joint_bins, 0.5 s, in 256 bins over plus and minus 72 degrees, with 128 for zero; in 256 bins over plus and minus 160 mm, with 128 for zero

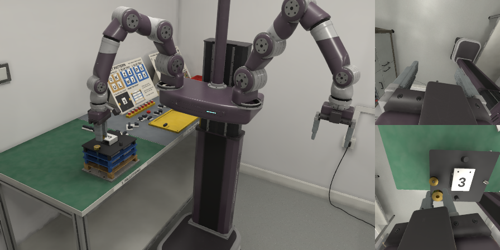R joints 21 22 38 97 0 23 57, 392 -313 191, 1 0 -100, -98 -22 -1, 27. L joints 72 24 -2 118 0 41 -72, 174 528 324, 0 0 -100, 0 -100 0, 94. Torso joints 847. Base. Camera 1266 546 817, -80 -42 -43, -48 88 4

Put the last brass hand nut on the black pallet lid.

132 122 131 136 129 122 88 0 128 128 128 128 128 128 128 255 128 128 128 128
